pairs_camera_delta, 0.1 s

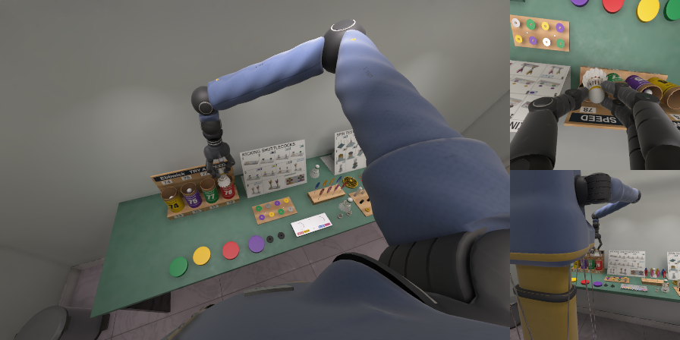R -163 6 831, 0 66 75, -94 25 -22, 19, tips 0 -21 177, 15 20 179, -15 20 179. Base. Camera 938, 0 -66 -75

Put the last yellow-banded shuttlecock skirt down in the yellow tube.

position x=-56 y=+5 z=-5 rotation rx=+0.0 ry=+0.6 rz=+1.3 grip=-15 thumb thumb_x=+0 thumb_y=+3 thumb_z=-1 index index_x=+0 index_y=-2 index_z=-1 middle middle_x=+0 middle_y=-3 middle_z=-1 | base forward=+0 left=+0 turn_left=+0.0
